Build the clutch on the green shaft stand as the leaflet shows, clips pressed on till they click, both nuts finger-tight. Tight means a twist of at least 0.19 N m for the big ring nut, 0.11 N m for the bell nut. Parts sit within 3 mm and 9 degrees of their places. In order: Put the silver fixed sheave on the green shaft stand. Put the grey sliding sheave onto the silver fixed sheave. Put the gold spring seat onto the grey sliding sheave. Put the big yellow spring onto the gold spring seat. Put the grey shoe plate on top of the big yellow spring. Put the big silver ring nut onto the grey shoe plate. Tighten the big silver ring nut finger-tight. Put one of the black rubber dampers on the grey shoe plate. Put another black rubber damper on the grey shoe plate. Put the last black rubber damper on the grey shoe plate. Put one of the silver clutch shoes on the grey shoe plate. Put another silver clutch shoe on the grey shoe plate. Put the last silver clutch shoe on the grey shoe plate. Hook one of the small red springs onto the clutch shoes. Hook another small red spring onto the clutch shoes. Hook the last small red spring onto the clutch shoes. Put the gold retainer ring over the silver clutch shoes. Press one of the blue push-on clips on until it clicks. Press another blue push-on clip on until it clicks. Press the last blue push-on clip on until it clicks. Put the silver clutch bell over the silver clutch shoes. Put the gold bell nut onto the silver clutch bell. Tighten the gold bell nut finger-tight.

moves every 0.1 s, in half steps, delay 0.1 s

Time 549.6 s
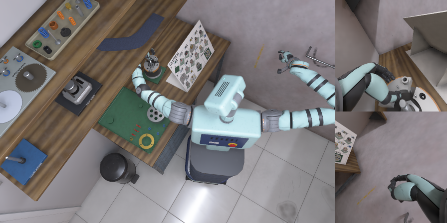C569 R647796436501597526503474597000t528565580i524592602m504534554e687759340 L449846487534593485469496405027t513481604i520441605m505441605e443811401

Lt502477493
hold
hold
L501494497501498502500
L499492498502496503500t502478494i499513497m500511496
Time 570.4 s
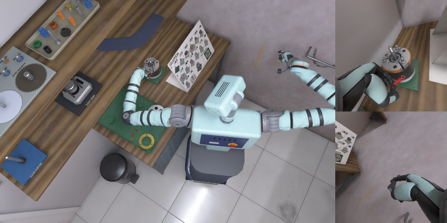C569 R647796436501597526503474597000t528565580i524592602m504534554e687760340 L443849455532595493538481409000t515470590i516454592m505463559e425807366

L520478573498476501500
L513506544500484500500
L506528516
L503522501
L501508497
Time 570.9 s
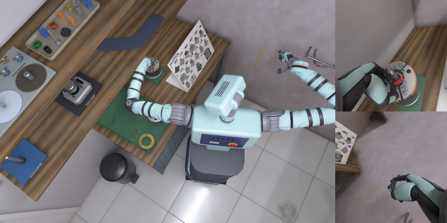C569 R647796436501597526503474597000t528565580i524592602m504534554e687759340 L447850469533594497551479416000t515470590i516454592m505463559e429809377

hold
hold
L501500497501500497500
L501504494e502514496
L501508494502500496500
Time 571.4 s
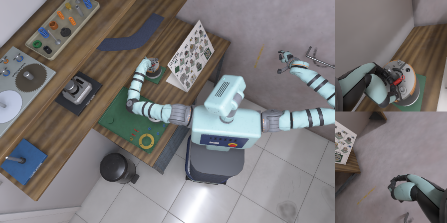C569 R647796436501597526503474597000t528565580i524592602m504534554e687760340 L447851468534594497551479416000t515470590i516454592m505463559e429810377

L501508494502500496500
hold
hold
L500500500
L500502500
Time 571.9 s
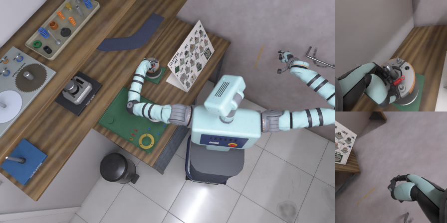C569 R647796436501597526503474597000t528565580i524592602m504534554e687760340 L447853468535594498550479416000t515470590i516454592m505463559e429812376

L500502500
L499502498
L501502497
L501502497
hold
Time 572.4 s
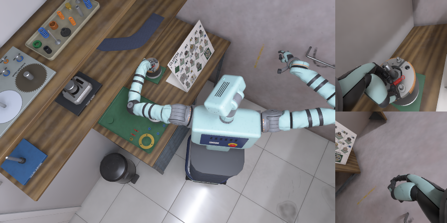C569 R647796436501597526503474597000t528565580i524592602m504534554e687760340 L447854468535594498550479416000t515470590i516454592m505463559e430813376

hold
Lt500499500i500501500
Lt500501500i500501500
Li500499500
Lt500502500i500498500
Lt500502500i500497500
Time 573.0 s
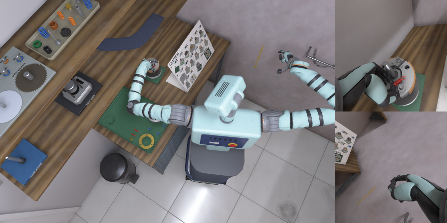C569 R647796436501597526503474597000t528565580i524592602m504534554e687760340 L447854468535594498550479416000t514471591i516453592m505464558e430813376

Lt500503500i499496500
hold
hold
Li500499500
hold
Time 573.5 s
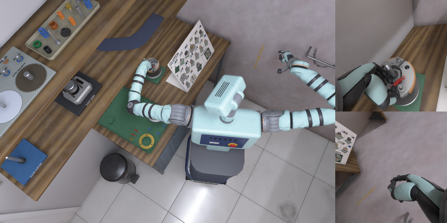C569 R647796436501597526503474597000t528565580i524592602m504534554e687760340 L447854468535594498550479416005t514474591i515449592m505464558e430813376

L499486491502502499500
L494466480502506499500
L487468456502512499500i500498500m500500501
L479494425503522501500m500500502
L473516405503528501500i500499500m500500503e487502408
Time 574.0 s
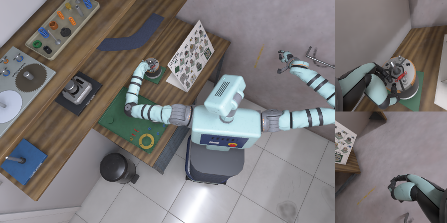C569 R647796436501597526503474597000t528565580i524592602m504534554e687760340 L444850459535594496542481411006t514474591i515447592m505464559e425808366

L471524399503530501500e496514404
L471526402503528501500m500500502e503516407
L471526402503528501500e509518410
L472526401503530501500e516518412
L472526401504530502500e521516416
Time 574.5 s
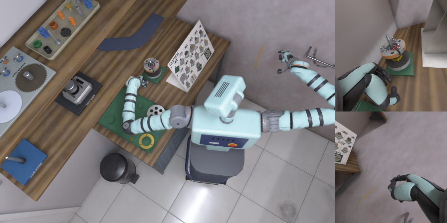C569 R647796436501597526503474597000t528565580i524592602m504534554e687760340 L436858432532594491517485403006t514474591i515447592m505464562e427813340

L471526399504530502500e524514421
L471526399501530502500e528514426
L471526399501528502500
L471526402503528501500
L471528402503530501500
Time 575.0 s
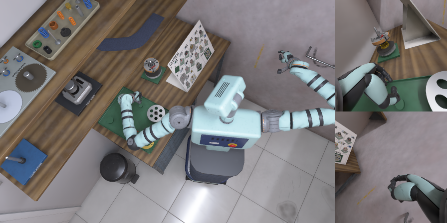C569 R647796436501597526503474597000t528565580i524592602m504534554e687760340 L428864408528595487493488401006t514474591i515447592m505464562e433816323

L471528399503530501500
L471526399503530501500
L472526401501530502500e526504466
L472526401501530502500
L472528401503528501500
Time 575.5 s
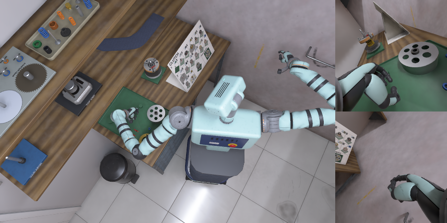C569 R647796436501597526503474597000t528565580i524592602m504534554e687760340 L419873378522596483463492407006t514474591i515447592m505464562e441817309

L474530414503524501500
L481536436501520502500
L489532459500514500500
hold
L501502497
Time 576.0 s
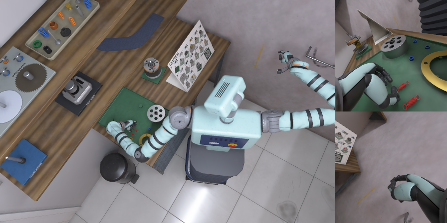C569 R647796436501597526503474597000t528565580i524592602m504534554e687760340 L414881363520596482450494414006t514474591i515447592m505464562e444819307

hold
hold
L502510499498500501500
L503522498
L502522499
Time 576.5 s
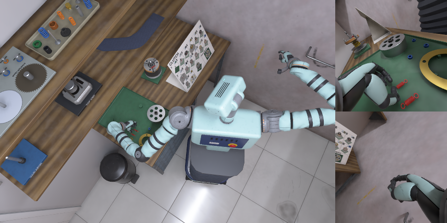C569 R647796436501597526503474597000t528565580i524592602m504534554e687760340 L415884363519596481450493414006t514474591i515447592m505464562e444820308

L502518499
L502512499499502503500
L500508500
L500502500500500500500
hold
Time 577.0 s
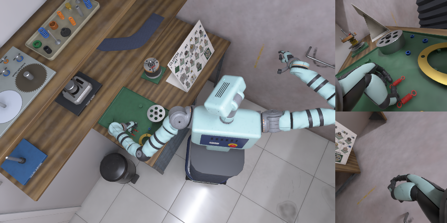C569 R647796436501597526503474597000t528565580i524592602m504534554e687760340 L415887363518596481449493414006t514474591i515448591m505464562e445822309

Li499499501
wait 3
L499498498i499498501
hold
hold
Lt500498500i500502501
Lt500495500i500504501
Li500505500
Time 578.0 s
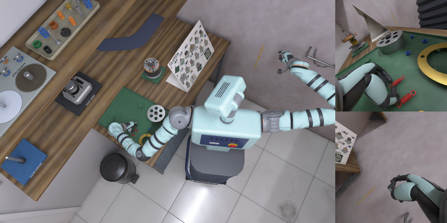C569 R647796436501597526503474597000t528565580i524592602m504534554e687760340 L415887363518596481449493414003t514472591i515448592m505464562e445822308

Li501505500
Lt500497500i501505500
Lt500501499i500501499
Lt500500499m500500499
Li500500499m500500498
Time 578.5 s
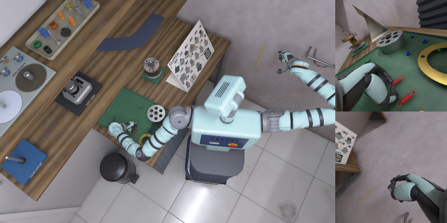C569 R647796436501597526503474597000t528565580i524592602m504534554e687760340 L415887363518596481449492414000t514470590i515452591m505464562e445822309

Lt500498499i500502500m500500497
hold
Lm500500498
L500498500
Lt501498499
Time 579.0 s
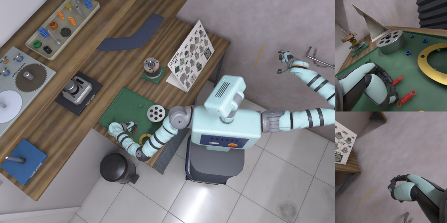C569 R647796436501597526503474597000t528565580i524592602m504534554e687760340 L415887363518596481449492414000t514470590i515453591m505464559e445822309

hold
hold
L500492500
L500482500
L500472500
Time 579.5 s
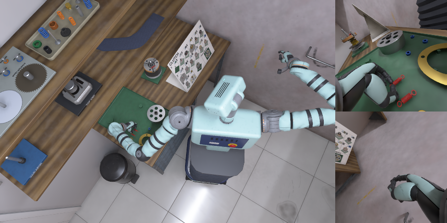C569 R647796436501597526503474597000t528565580i524592602m504534554e687760340 L414885363518596481449492414000t515470590i515453592m505464558e444821308

L502466499
L502476499
hold
hold
hold
L507482524
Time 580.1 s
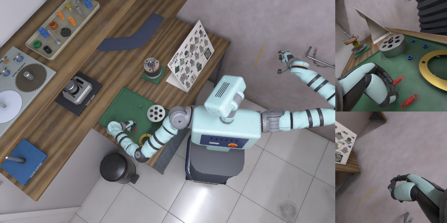C569 R647796436501597526503474597000t528565580i524592602m504534554e687760340 L415881363518596481449492414000t515470590i515453592m505464558e444818306

L513466552
L520460573498500501500e478496524
L523460588498498501500
L524460594499498503500
L526462596499500503500
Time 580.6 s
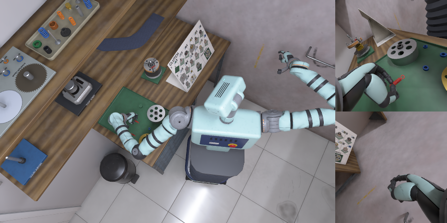C569 R647796436501597526503474597000t528565580i524592602m504534554e687760340 L419872380517596479450491414000t515470590i515453592m505464558e437816314

L524462597498500501500
L524460594
L524460594501498502500
L524460594499498503500e473492571
L524460594
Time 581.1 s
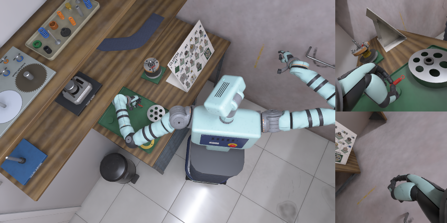C569 R647796436501597526503474597000t528565580i524592602m504534554e687760340 L426862407516596478451488414000t515470590i515453592m505464558e428812332

L524462594501500502500
L524460594499498503500
L524460594
L524460594501500502500
L524460594501500502500
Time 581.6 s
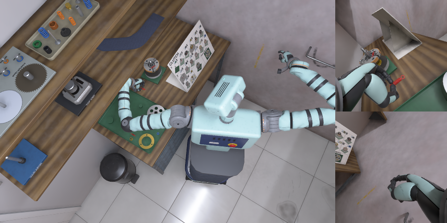C569 R647796436501597526503474597000t528565580i524592602m504534554e687760340 L433853433514596476451485414000t515470590i515453592m505464558e424806356

L524460594501498502500
L524460594499498503500e516494593
L524460594
L524460594502500503500
L526460593502500503500
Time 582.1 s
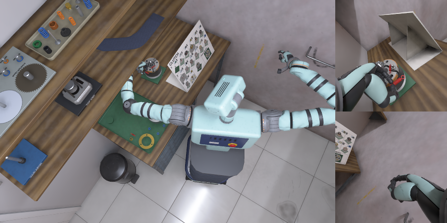C569 R647796436501597526503474597000t528565580i524592602m504534554e687760340 L439843460513596474452483414000t515470590i515453592m505464558e429803382

L526462593499498503500
L526466589
L523476578
L516504549502500503500
L508534519t500499500i500502499
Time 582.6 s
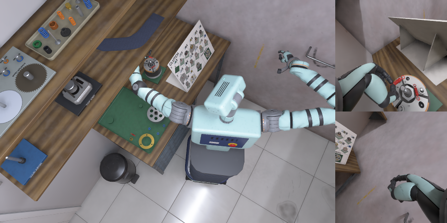C569 R647796436501597526503474597000t528565580i524592602m504534554e687759340 L446835483512596474453482413000t515469590i515453592m505464558e442800405

L502548503
L501550497
L501548497
L502544499
L503524498
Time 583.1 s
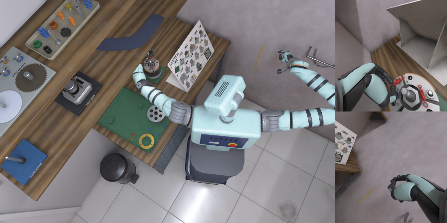C569 R647796436501597526503474597000t528565580i524592602m504534554e687759340 L446848484511596474453482413000t515470590i516454591m505464558e445806406

L501506497
hold
hold
hold
hold
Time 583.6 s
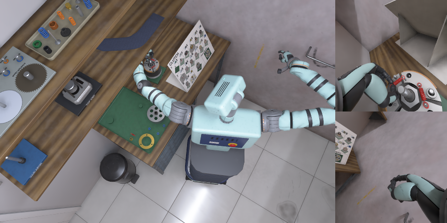C569 R647796436501597526503474597000t528565580i524592602m504534554e687759340 L446851484511596474453482413000t515470590i516454591m505464558e445807406

L502496496
hold
hold
hold
L501498497495504496500
L501502497491508494500
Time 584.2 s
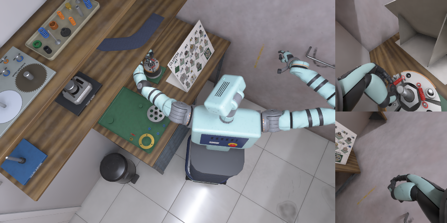C569 R647796436501597526503474597000t528565580i524592602m504534554e687759340 L446851484511596474453482414000t515470590i516454591m505464558e446806407

L502504496491508494500
L503504498495506496500
L501502497
hold
hold
